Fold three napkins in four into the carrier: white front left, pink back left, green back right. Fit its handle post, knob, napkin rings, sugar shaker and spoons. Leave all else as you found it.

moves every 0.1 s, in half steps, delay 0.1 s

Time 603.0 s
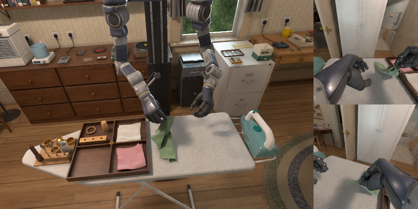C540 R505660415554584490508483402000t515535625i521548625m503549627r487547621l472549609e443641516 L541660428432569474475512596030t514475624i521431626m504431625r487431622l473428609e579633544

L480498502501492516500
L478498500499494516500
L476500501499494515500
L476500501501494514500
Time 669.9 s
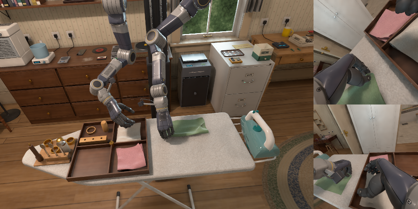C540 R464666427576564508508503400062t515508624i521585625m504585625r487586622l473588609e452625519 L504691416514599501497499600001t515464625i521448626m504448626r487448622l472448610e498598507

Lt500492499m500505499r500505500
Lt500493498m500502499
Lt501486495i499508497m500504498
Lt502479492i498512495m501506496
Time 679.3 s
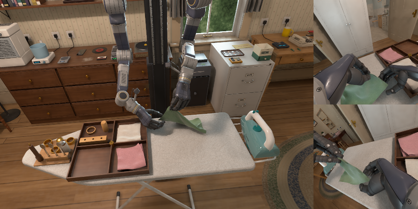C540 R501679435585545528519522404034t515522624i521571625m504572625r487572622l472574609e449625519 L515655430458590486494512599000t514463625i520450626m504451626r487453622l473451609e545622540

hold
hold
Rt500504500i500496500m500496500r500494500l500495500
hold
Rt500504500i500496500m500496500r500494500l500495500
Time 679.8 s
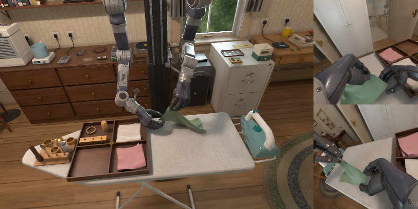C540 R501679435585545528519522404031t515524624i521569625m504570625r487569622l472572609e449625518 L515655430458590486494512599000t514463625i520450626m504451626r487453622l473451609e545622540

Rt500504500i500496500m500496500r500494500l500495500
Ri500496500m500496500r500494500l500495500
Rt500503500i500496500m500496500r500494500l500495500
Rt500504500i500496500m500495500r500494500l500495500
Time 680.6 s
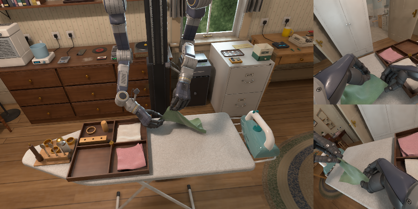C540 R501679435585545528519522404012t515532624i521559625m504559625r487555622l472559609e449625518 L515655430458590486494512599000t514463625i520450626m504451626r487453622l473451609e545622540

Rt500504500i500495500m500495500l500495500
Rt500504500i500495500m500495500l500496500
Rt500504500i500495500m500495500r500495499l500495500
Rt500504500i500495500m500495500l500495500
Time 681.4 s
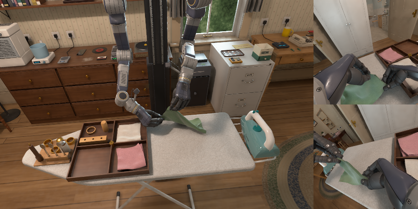C540 R501679435585545528519522404000t515538625i522552626m504549626r487547621l472549609e449625518 L515655430458590486494512599000t514463625i520450626m504451626r487453622l473451609e545622540

Rt500514495i499491497m501496497
Rt501521492i498488495m501494496
Rt501522492i498487495
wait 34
R500492502498500502500 L504496501
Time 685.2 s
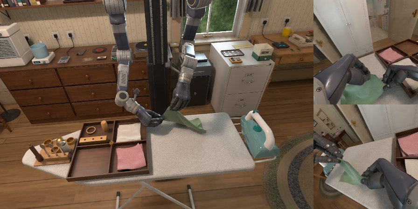C540 R501679435585545528519522404000t516539625i522552626m504549626r487547621l472549609e449625518 L515655430458590486494512599000t514463625i520450626m504451626r487453622l473451609e545622540

R498486502495500505500 L508492500498500502500
R498480502492500510500 L510486500497502507500
R500474502492500512500 L512484500497502507500
R500470502490502512500 L514482499497502507500
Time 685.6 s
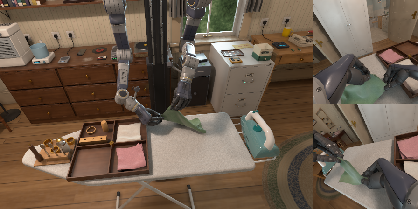C540 R501676435583550526518520404000t516539625i522552626m504549626r487547621l472549609e449625521 L516653429456589486495513599000t514463625i520450626m504451626r487453622l473451609e545622540

R500470502490502512500 L514484499497502507500
R500470502490500512500 L514484499497502507500
R498470500490500510500 L514484499497500507500
R498472500490502510500 L512484500497500507500
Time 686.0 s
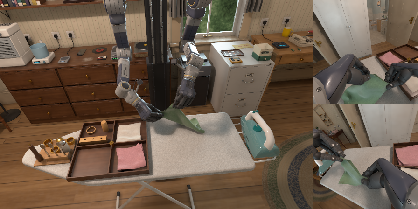C540 R501670434578559521516514402000t516539625i522552626m504549626r487547621l472549609e448624525 L519650429451586485495515599000t514463625i520450626m504451626r487453622l473451609e545622539

R500470500490502512500 L513484502497502507500
R500470500490500512500 L513484502497502507500
R498470500490500512500 L513484502497502507500
R498470498490502512500 L511486502497502507500
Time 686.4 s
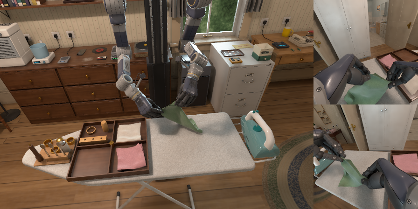C540 R500664434573567516514508401000t516539625i522552626m504549626r487547621l472549609e447623528 L522647428447583484495517599000t514463625i520450626m504451626r487453622l473451609e544622539

R498470498490502512500 L511486502497502507500
R498470498490500512500 L509484502497502507500
R498470498490500512500 L509484502497500507500
R498468498492502512500 L509486502497500507500
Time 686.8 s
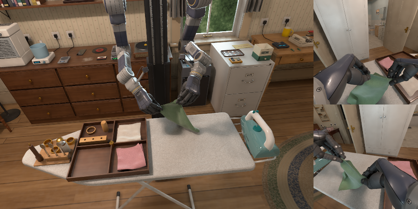C540 R500658432566575510512502401000t516539625i522552626m504549626r487547621l472549609e446623530 L523644428442580483496518598000t514463625i520450626m504451626r487453622l473451609e544622539

R498468500490502512500 L507486505497502507500
R500470500490500510500 L507486505499502506500
R500470498490500510500 L507486503499502506500
R497468496490502512500 L507488503497502507500
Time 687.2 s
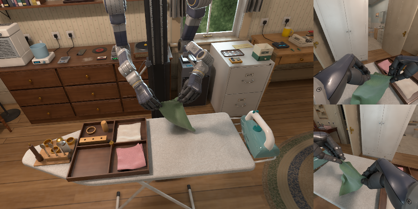C540 R499651432559581503511496401000t516539625i522552626m504549626r487547621l472549609e445622530 L525640429438577482496520598000t514463625i520450626m504451626r487453622l473451609e544622538

R497468496490502512500 L505488503497502507500
R497468496490500512500 L503488504497502507500
R497468496490500512500 L502486502497502507500
R498470498490502512500 L503488504497500507500
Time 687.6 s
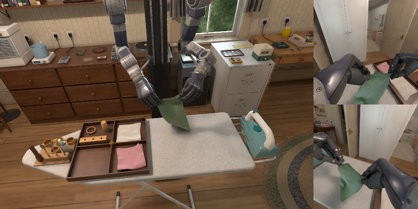C540 R498645430551586497511489401000t516539625i522552626m504549626r487547621l472549609e445623530 L525638429434573482496521598000t515463625i520450626m504451626r487453622l473451609e544622538

R500468498490502512500 L503490504497500507500
R500468498490500512500 L501488504497502507500
R499470496490500512500 L501488504497502507500
R497468495490502512500 L501488504497502507500
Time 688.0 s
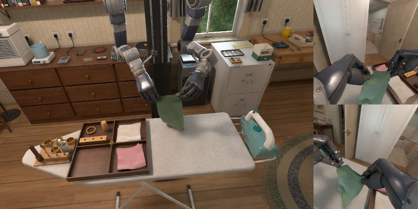C540 R498638429543590490512483402000t516539625i522552626m504549626r487547621l472549609e445623528 L525635429430569481496523597000t515463625i520450626m504451626r487453622l473451609e543622538

R497468495492502510500 L499486504497502507500
R495466495493500507500 L498480500
R493464493 L495474497
R489460488498500500500 L491468494498500500500
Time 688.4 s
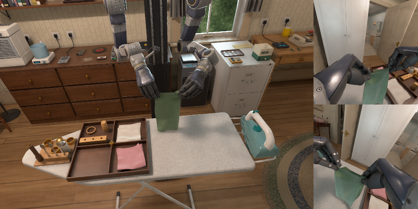C540 R497632427536592483512478403000t516539625i522552626m504549626r487547621l472549609e445624525 L525632429427565480496525597000t515463625i520450626m504451626r487453622l473451609e543622537

R485460487498500500500 L487464488
R483458485498500500500 L484460483498500500500
R482460481498500498500 L482456479498500498500
R482462479 L481460477498500498500
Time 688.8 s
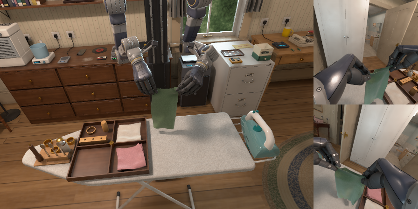C540 R494623423535592482512476404000t516539625i522552626m504549626r487547621l472549609e447625518 L522624426426565480496526597000t515463625i520450626m504451626r487453622l473451609e547623534

R482466479498500500500 L481462477
R482472479 L481468477498500500500
R484480479498500500500 L483476477
R485484474 L485484474498500500500
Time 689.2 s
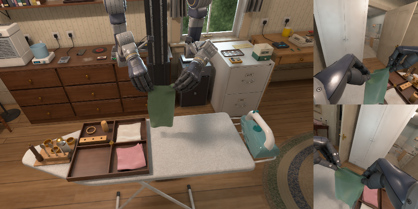C540 R490616418536591481512475404000t516539625i522552626m504549626r487547621l472549609e449625510 L518616420427565479496527596000t515463625i520450626m504451626r487453622l473451609e552625526

R486488472 L486488472
R488490468 L489490467
R489490465 L489490465
R488492462 L490492461
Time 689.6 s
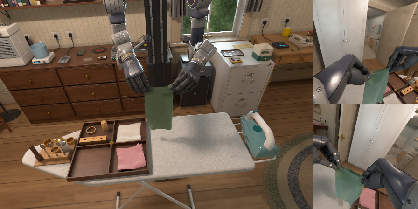C540 R488613411536591480512475404000t516539625i522552626m504549626r487547621l472549609e451625502 L515614413427565479496527596000t515463625i520450626m504451626r487453622l473451609e557625518

R488494462 L490494461
R491494467 L492496469
R493496477 L496496478
R496496491 L498498490
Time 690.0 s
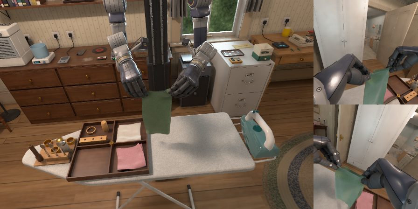C540 R486612402536591481513475404000t516539625i522552626m504549626r487547621l472549609e451624494 L513612404427565479496527596000t515462625i520450626m504451626r487453622l473451609e562625509

hold
hold
hold
hold
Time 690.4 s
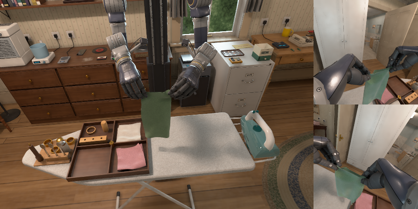C540 R485612401536591480512475404000t516539625i522552626m504549626r487547621l472549609e452624493 L513612403427565479496528596000t515462625i520450626m504451626r487453622l473451609e562624507

hold
hold
hold
B500499500
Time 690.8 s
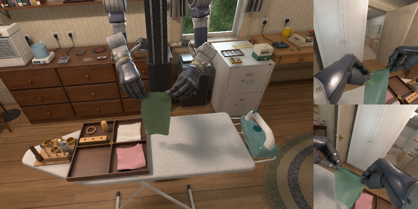C540 R485612401536591480512475404000t516539625i522552626m504549626r487547621l472549609e452624493 L513612403427565479496528596000t515462625i520450625m504451626r487453622l473451609e562624507

B500494500
B500485500
B500474500
B500465500
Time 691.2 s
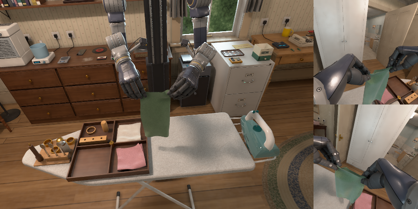C540 R484612401535592480512475404000t516539625i522552626m504549626r487547621l472549609e449624493 L511612403426564478496528596000t515462625i520450625m504451626r487453622l473451609e559624507

R484500501500500498500 B500458501
B500451501
B500445500
B500441500
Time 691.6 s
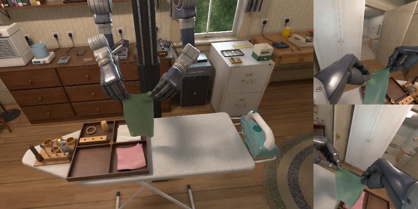C540 R464612399536591480512474404000t516539625i522552626m504549626r487547621l472549609e431624492 L492612401427565478496528596000t515462625i520450626m504451626r487453622l473451609e541624505

B500439501
B500438501
B500439501
B500441500
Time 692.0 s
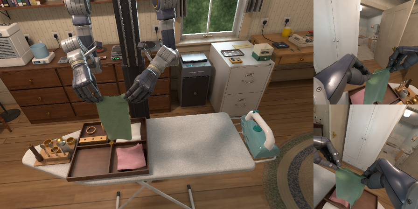C540 R438612397536591480513474404000t516539625i522552626m504549626r487547621l472549609e404624489 L466612399427565478496528596000t515462625i520450626m504451626r487453622l473451609e514624503

B500444500
B500449501
B500455501
B500463500
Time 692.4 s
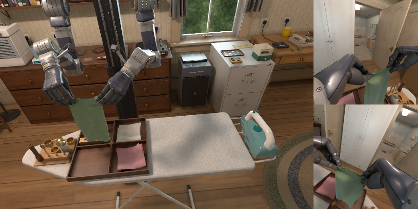C540 R413612395536591480513474404000t516539625i522552626m504549626r487547621l472549609e379624487 L440612397427565478496528596000t515462625i520450626m504451626r487453622l473451609e490624502

R507498503 B500471500
B500481500
B500491500
hold
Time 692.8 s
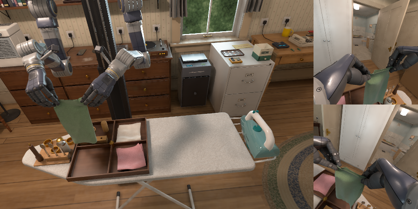C540 R399612394536591480513474404000t516539625i522552626m504549626r487547621l472549609e366624486 L427612396427565478496528596000t515462625i520450625m504451626r487453622l473451609e476624501

hold
hold
hold
hold
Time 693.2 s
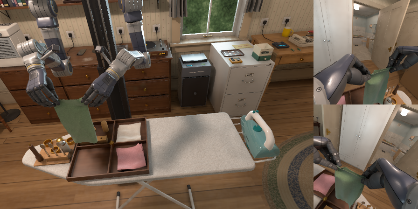C540 R401612394536591480513474404000t516539625i522552626m504549626r487547621l472549609e366624486 L428612396427564478495528596000t515462625i520450626m504451626r487453622l473451609e476624500

hold
hold
hold
hold
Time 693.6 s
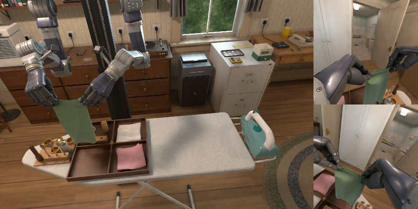C540 R399612394536591480513474404000t516539625i522552626m504549626r487547621l472549609e366624486 L427612396427565478496528596000t515462625i520450626m504451626r487453622l473451609e476624500

hold
hold
hold
hold
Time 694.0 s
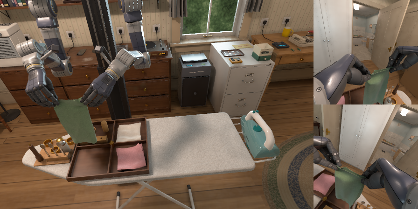C540 R400612394536591480513474404000t516539625i522552626m504549626r487547621l472549609e366624486 L427612396427565478496528596000t515462625i520450626m504451626r487453622l473451609e476624500

R500498502
hold
hold
R503498504 L502498502
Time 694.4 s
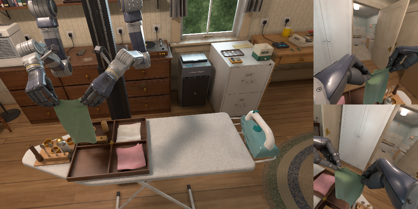C540 R400612394536591480513474404000t516539625i522552626m504549626r487547621l472549609e366624486 L427612396427565478496528596000t515462625i520450626m504451626r487453622l473451609e476624500

R505498503500500502500 L505498503
R509498502499502506500 L509500502502500498500
R513498504499502506500 L513500502504502497500
R517498503499502506500 L515498501504502497500
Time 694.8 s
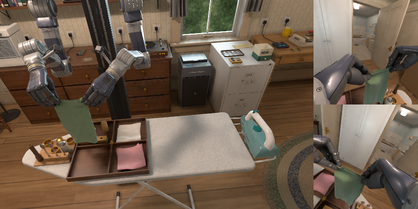C540 R401612394533592480513475404000t516539625i522552626m504549626r487547621l472549609e366623485 L429612396427565479496527596000t515462625i520450626m504451626r487453622l473451609e476624500

R517498503500502508500 L515498503504500497500
R513498504502502508500 L511498504504500497500
R511500504501502506500 L509498502
R507500503
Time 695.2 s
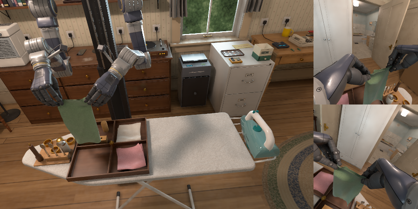C540 R404612394528594480513476404000t516539625i522552626m504549626r487547621l472549609e367623484 L432612396428567481497524597000t515462625i520450626m504451626r487453622l473451609e477624499

L502498502500502498500
L500498502
R498498502 L500500502500500500500
hold
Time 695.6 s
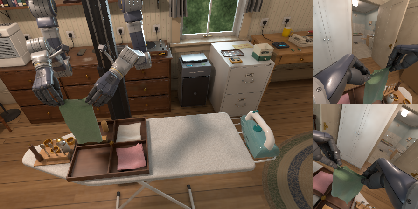C540 R405612394527594480512476404000t516539625i522552626m504549626r487547621l472549609e367623483 L432612396429568482498524597000t515462625i520450626m504451626r487453622l473451609e478624498

L499498504
hold
hold
L500500502
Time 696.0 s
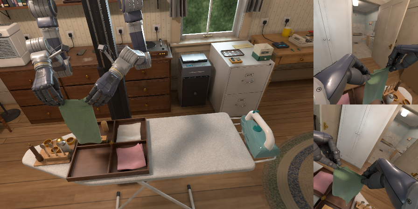C540 R405612394527594480512476404000t516539625i522552626m504549626r487547621l472549609e367623483 L432612396429567481498524597000t515462625i520450626m504451626r487453622l473451609e477624498

R500508502e500508498 L500508502e502508498
R500524502e500524498 L500522502e502524498
R498538502e500538500 L500538502e502538498
R498546502e501544504 L500548502e500542500
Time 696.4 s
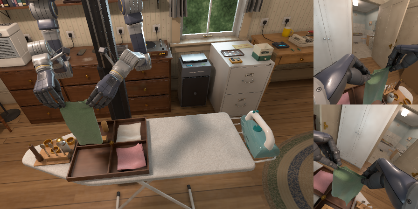C540 R405616394527594480512476404000t516539625i522552626m504549626r487547621l472549609e367625484 L432616396429568481498524597000t515462625i520450626m504451626r487453622l473451609e477626498

R500550502e499544506 L498550502e498542502
R498544502e498542502 L498542502e500540500
R498534502e499540496 L501534504e501540496
R501522504e502536487 L501524504e504536491
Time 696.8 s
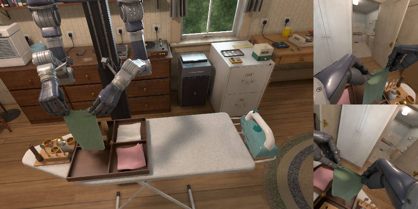C540 R405626394527594480512476404000t516539625i522552626m504549626r487547621l472549609e367635485 L432627396429567481498524597000t515462625i520450626m504451626r487453622l473451609e477636499

R500508502
R498500502
hold
hold
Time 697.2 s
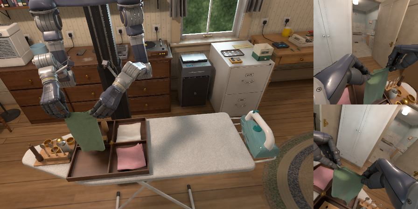C540 R405628394527594480512476404000t516539625i522552626m504549626r487547621l472549609e367639483 L432629396429567481498524597000t515462625i520450626m504451626r487453622l473451609e478640498

hold
hold
hold
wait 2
R500502500 L500504498
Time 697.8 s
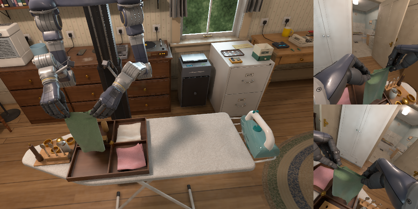C540 R405629394527594480512476404000t516539625i522552626m504549626r487547621l472549609e367639483 L432629396429567481498524597000t515462625i520450626m504451626r487453622l473451609e478640498

R501508496 L501510494
R502514489 L502514489
R503518485498500502500 L501518485
R501518484 L501520484
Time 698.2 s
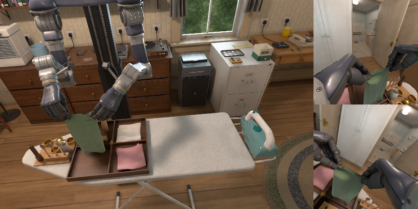C540 R405630392527594480513476404000t516539625i522552626m504549626r487547621l472549609e367639483 L432631394429567482498524597000t515462625i520450626m504451626r487453622l473451609e478640498

R501518484498500502500 L500520482
R501518484 L500518482
R501518484498500502500 L501518484500500498500
R501520484 L501520484500502498500
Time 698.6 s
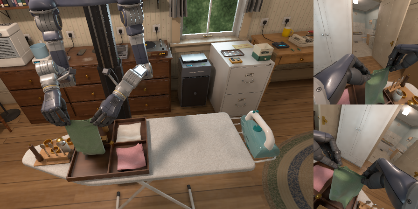C540 R406635388525594479513475404000t516539625i522552626m504549626r487547621l472549609e367639483 L432636390429568482498524597000t515462625i520450626m504451626r487453622l473451609e479640496

R499520484496498501500 L499520484500502498500
R499520484496498501500 L499520484
R499520484 L499520484498500498500
R499520484498500502500 L500520482497500496500
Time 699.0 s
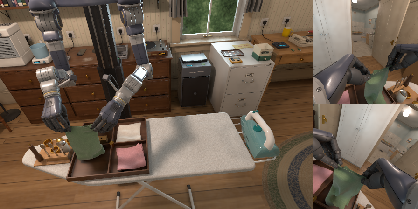C540 R406640384524594478514474405000t516539625i522552626m504549626r487547621l472549609e367639483 L432640386429568483499524597000t515462625i520450626m504451626r487453622l473451609e479639493

R499520484496498503500 L500520482
R501518484 L501518484498498498500
R500518482498500500500 L501518484498498498500
R500518482498500502500 L501518484500500498500
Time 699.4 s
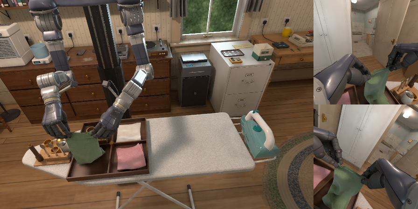C540 R406644380523594477515473405000t516539625i522552626m504549626r487547621l472549609e367639482 L433645381430569481499526597000t515462625i520450626m504451626r487453622l473451609e480638490

R501518484 L501518484499500496500
R501518484496500501500 L500518482
R501520484496500501500 L500518482500500498500
R501520484498498502500 L501518484
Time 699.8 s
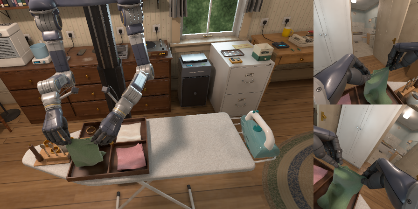C540 R406649375522594476516472405000t516539625i522552626m504549626r487547621l472549609e367639481 L433649377432571481500526597000t515462625i520450626m504451626r487453622l473451609e481637487

R501518484498498502500 L501520484500500498500
R501518484498500502500 L502518481499500496500
R500518482 L503518483
R498518482496500501500 L501518484500500498500
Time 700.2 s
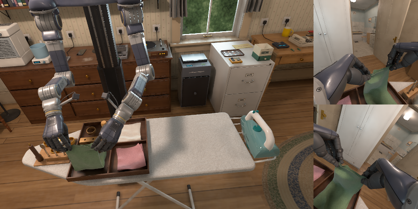C540 R406653371521594475517471406000t516539625i522552626m504549626r487547621l472549609e367638479 L433654372433572481501526597000t515462625i520450626m504451626r487453622l473451609e481635483

R499518484496500503500 L501518484500500498500
R499520484496500503500 L501518484497500496500
R501518484 L500518482
R499518484496500501500 L500518482
